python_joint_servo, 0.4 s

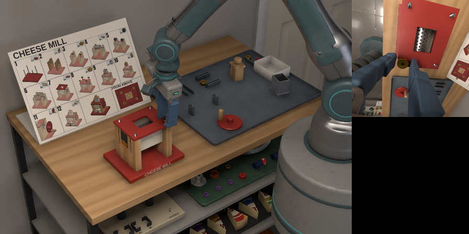R joints -42 27 116 -8 33 143, 411 319 155, 10 -1 -100, 99 -9 10, 34. Torso joints 269. Base. Camera -759 1073 1165, 67 -46 -59, -56 -83 1
arm.servo_j([-0.734, 0.471, 2.023, -0.134, 0.583, 2.501])
arm.gripper.move(0.034)
torso.move(0.269)
base.move(0.000, 0.000, 0.000)

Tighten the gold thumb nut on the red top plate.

arm.servo_j([-0.726, 0.463, 2.039, -0.038, 0.535, 1.788])
